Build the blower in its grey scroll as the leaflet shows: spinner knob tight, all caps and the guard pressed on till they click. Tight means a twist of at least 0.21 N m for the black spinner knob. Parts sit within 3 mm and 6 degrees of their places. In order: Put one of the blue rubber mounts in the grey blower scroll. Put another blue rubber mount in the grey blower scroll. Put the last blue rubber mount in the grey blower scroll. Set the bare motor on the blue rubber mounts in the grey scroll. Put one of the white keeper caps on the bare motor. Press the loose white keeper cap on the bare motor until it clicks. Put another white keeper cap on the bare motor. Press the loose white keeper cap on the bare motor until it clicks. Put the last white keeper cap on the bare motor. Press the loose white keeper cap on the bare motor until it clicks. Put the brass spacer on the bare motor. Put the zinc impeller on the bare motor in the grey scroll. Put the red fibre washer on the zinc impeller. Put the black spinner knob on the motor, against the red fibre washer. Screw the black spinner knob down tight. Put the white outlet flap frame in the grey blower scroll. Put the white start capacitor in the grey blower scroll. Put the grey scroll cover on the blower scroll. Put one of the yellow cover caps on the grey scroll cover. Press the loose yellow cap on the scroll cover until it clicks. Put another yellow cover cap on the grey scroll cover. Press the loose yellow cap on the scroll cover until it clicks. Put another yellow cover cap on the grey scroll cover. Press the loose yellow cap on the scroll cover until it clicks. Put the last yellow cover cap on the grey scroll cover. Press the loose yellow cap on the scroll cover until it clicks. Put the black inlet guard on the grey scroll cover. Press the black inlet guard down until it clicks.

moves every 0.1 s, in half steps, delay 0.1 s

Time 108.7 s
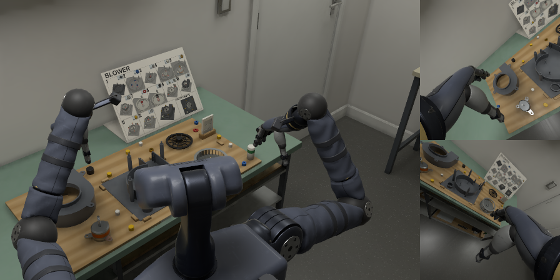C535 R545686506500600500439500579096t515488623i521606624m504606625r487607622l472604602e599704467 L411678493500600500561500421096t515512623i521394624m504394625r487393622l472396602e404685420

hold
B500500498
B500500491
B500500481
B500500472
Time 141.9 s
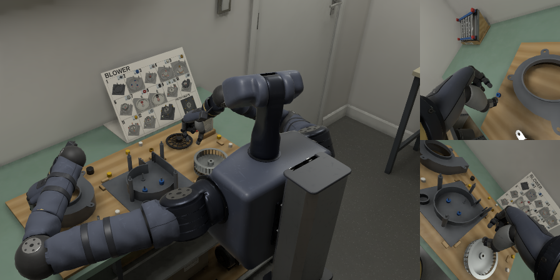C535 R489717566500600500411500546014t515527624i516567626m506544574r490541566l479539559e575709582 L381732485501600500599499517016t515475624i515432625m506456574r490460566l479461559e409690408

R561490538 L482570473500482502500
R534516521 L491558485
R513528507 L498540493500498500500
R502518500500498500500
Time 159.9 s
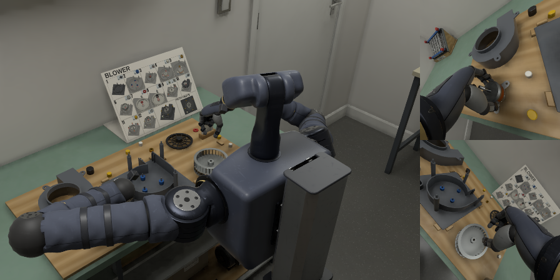C535 R502717574500600500411500546014t515527624i516567626m506544574r490541566l479539560e592707581 L418751490500600500595500467048t515484624i525421625m506421625r490460559l479460554e407677413

hold
hold
L501478502r499499499l500499499
L503454505500502502500
L508432516500508502500
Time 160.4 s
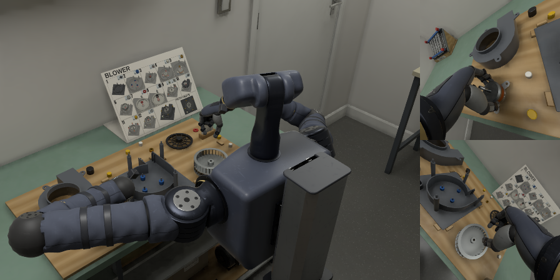C535 R502717574500600500411500546014t515527624i516567626m506544574r490541566l479539560e592707581 L418748490500600500594500467048t515484624i525421625m506421625r490459557l478459552e407676413

L516420529500514500500r500499499l500499499
L524424545500524500500
L528436554500532500500e498464533
L530444561500536500500e498462541
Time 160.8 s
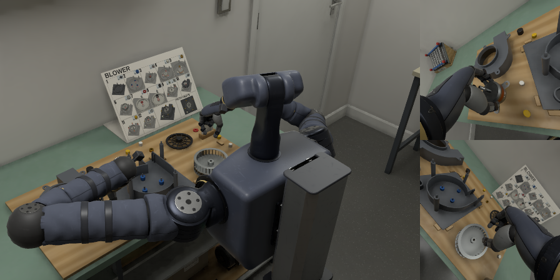C535 R502717574500600500411500546014t515527624i516567626m506544574r490541566l479539560e592707581 L422734498500600499589500454048t515485624i525422625m506421625r490458556l478458551e407671414

L532444564500536500500e498462541
L535446565500536500500
L539450567502536500500
L537460567502534500500
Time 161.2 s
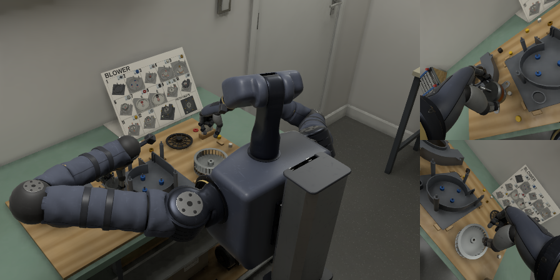C535 R502717574500600500411500546014t515527624i516567626m506544574r490541566l479539560e592707581 L429723512500600499573499432048t515485624i525422625m506421625r490458556l478458551e407663424

L535470566500534500500
L532478562500536498500
L529484557502536499500e503488536
L528492554502536500500e505490538
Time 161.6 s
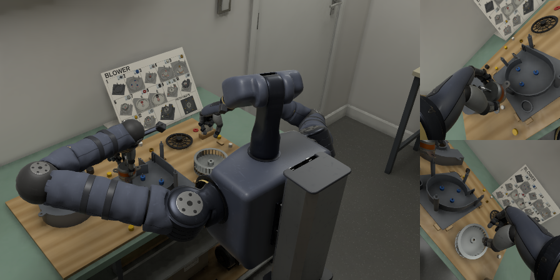C535 R502717574500600500411500546014t515527624i516567626m506544574r490541566l479539560e592707581 L436717526500600499553499415048t515485624i525422625m506421625r490458556l478458551e407659435

L530496555500534500500e502498542
L530504555500534500500e503502544
L528510552502536500500e504502540
L525518548502536499500
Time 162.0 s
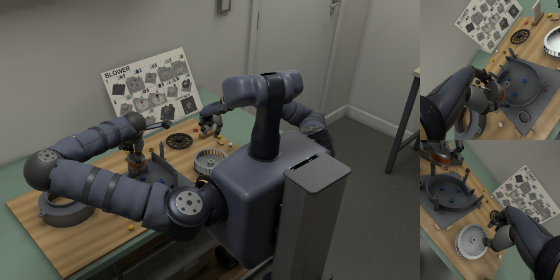C535 R502717574500600500411500546014t515527624i516567626m506544574r490541566l479539560e592707581 L442718538499600499529499404048t515485624i525422625m506421625r490458556l478458551e408658445

L522524543502534499500
L519536538502526500500
L517548531500516500500
L513566522
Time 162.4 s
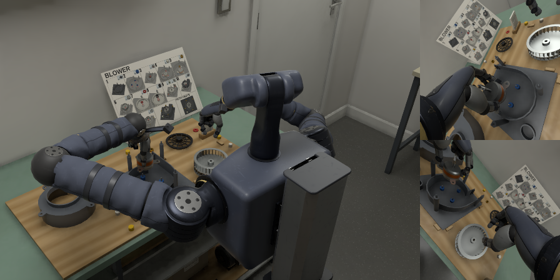C535 R502717574500600500411500546014t515527624i516567626m506544574r490541566l479539560e592707581 L448727548499600499505499400048t515485624i525422625m506421625r490458556l478458551e409663455

L509576515e501540529
L505568505e501534521
L502546500e500526510
L500520498e500512502
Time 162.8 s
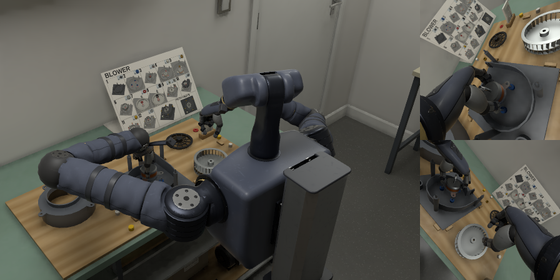C535 R502717574500600500411500546014t515527624i516567626m506544574r490541566l479539560e592707581 L449741550499600499505499400048t515484624i525422625m506421625r490458556l478458551e409670460

Le500504500
hold
Lt503471493i497515498r500499499
L500498498
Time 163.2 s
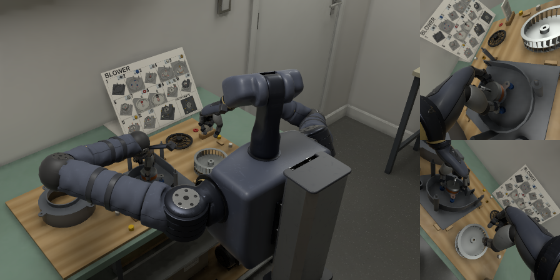C535 R502717574500600500411500546014t515527624i516567626m506544574r490541566l479539560e592707581 L449743550499600499505499400048t515485624i525422625m506421625r490458556l478458551e409672460

L500502498500496500500
L502504500500494500500
L502506500
L500506500500498500500
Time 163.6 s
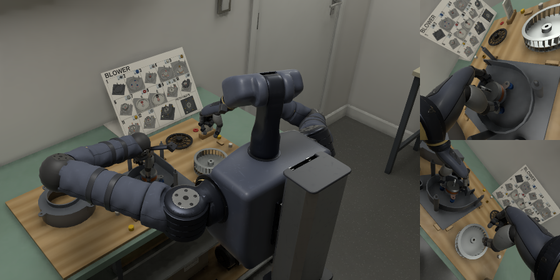C535 R502717574500600500411500546014t515527624i516567626m506544574r490541566l479539560e592707581 L449744550500600499508499400048t516485624i524421626m506421625r490457555l478458551e409673460

L500508500
L500508500
L500506500e501498502
L502506500
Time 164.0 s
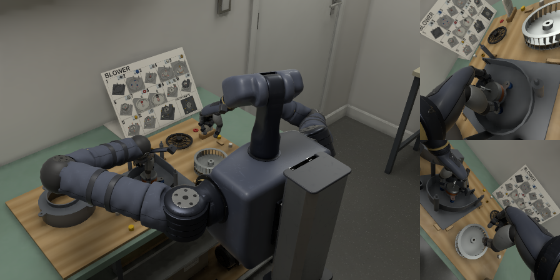C535 R502717574500600500411500546014t515527624i516567626m506544574r490541566l479539560e592707581 L449747550500600499508499400048t516485624i524422626m506421625r490457555l478458551e409674461

hold
hold
Lt502473494i498514498m500513497
L500498500t501488498i499506499m500506499
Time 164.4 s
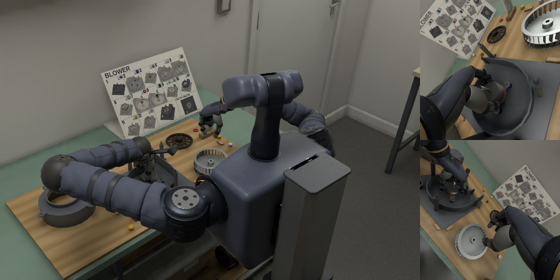C535 R502717574500600500411500546014t515527624i516567626m506544574r490541566l479539560e592707581 L449748550500600499508499400048t515485624i524422626m506421625r490457555l478458551e409674461

L500496500t500501500i500499500m500499500
L500490500t500502500i500498500m500498500
L500474500t500502500i500497500m500497500
L499456496t500503500i500496500m500496500
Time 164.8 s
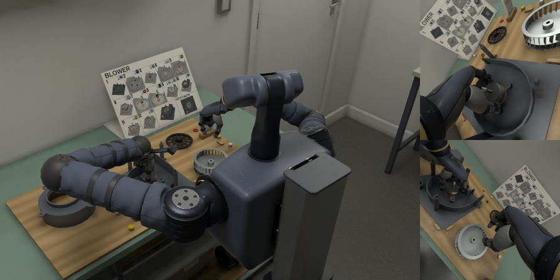C535 R502717574500600500411500546014t515527624i516567626m506544574r490541566l479539560e592707581 L449746550500600499508499400053t515488624i524420626m506420626r490457555l478458551e409674461

L490434483500506500500t500509500i500492500m500492500r500501502l500501501
L479420468500512500500t500507500i500494500m500494500r500502506l501502505e493450447
L468420447500518500500t500504500i499496500r500501504l501503505
L462428431498524500500r500501507l500501504
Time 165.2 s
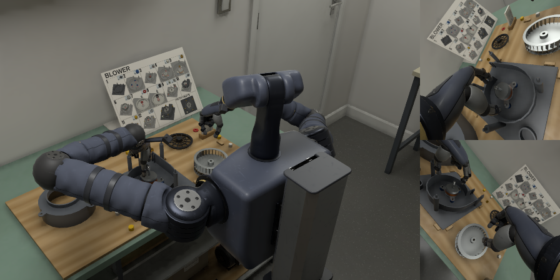C535 R502717574500600500411500546014t515527624i516567626m506544574r490541566l479539560e592707581 L445730544499600500500500400067t515495624i524413626m506412625r490459560l479460555e407664450

L457442423498526500500t500499500l500500503
L451454422500528500500r500501505l500500503
L448470419500532500500r500500502
L448486419498534500500r500500501
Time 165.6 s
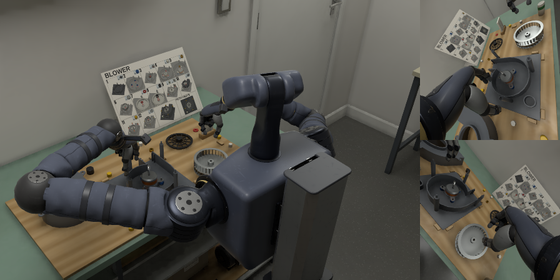C535 R502717574500600500411500546014t515527624i516567626m506544574r490541566l479539560e592707581 L436720529499600501482500402067t515494624i523412626m506412625r490460565l478460558e406664433

L456510429499530498500l501500501
L465532444499524498500
L478544466498514500500e504518474
L491542485
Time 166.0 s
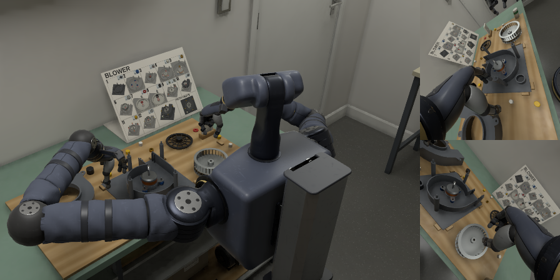C535 R502717574500600500411500546014t515527624i516567626m506544574r490541566l479539560e592707581 L427723515500600501463501407067t515494624i523412626m506412625r490460566l479460559e407671416

L499524498
L500508500
L500500500
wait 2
Lt500502500i499498500m500506499
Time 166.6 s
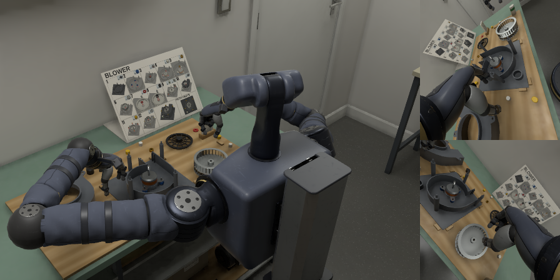C535 R502717574500600500411500546014t515527624i516567626m506544574r490541566l479539560e592707581 L426727514500600500462500407067t515494624i523412626m506412625r490460566l479460559e407672415

Lt500507500i497492500m499522490
Lt500514499i494486499m499537472
Lt500516499i494487499m500536459
Li495490498m502521461
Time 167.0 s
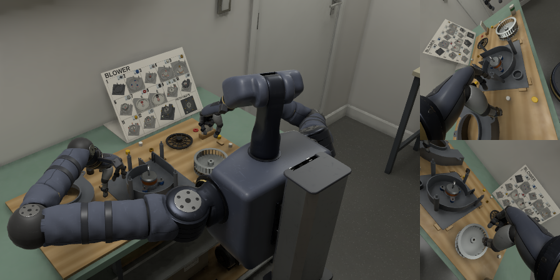C535 R502717574500600500411500546014t515527624i516567626m506544574r490541566l479539560e592707581 L427727514500600500462500407067t515504624i519401625m504443606r490460566l479460559e407672415

Lm501507477
hold
Lm500500497
L500504500t500492501i500504501
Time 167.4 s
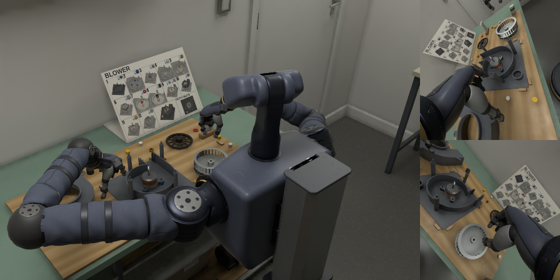C535 R502717574500600500411500546014t515527624i516567626m506544574r490541566l479539560e592707581 L427727514500600500462500407072t515512623i515394624m506456575r490460566l479460559e407672415

L500520500t500484501i500512502
L500536498t500485501
L498546500t500488500i500514500
L496548499t500488500i500511500
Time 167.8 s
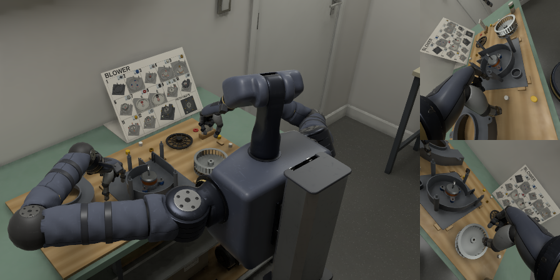C535 R502717574500600500411500546014t515527624i516567626m506544574r490541566l479539560e592707581 L426734514500600500462500407049t515495624i516408626m506456574r490460566l479460559e407674415

L498546500t500486500i500511500
L500540498t500487500i500512500
L501536496t500490500i500512500
L500534498t500492500i500512500
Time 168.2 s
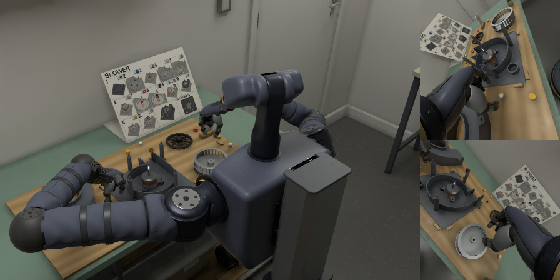C535 R502717574500600500411500546014t515527624i516567626m506544574r490541566l479539560e592707581 L426743514500600500462500407026t515480625i516423626m506456574r490460566l479460559e407677416

L500534498t500500499i500503500e499502506
L500532500t501489497i501512497m500500498r500500498l500500499
L500532502t500497500i499504500m500501500r500500501l500501500
L502534500t499499501m500500501r500500501
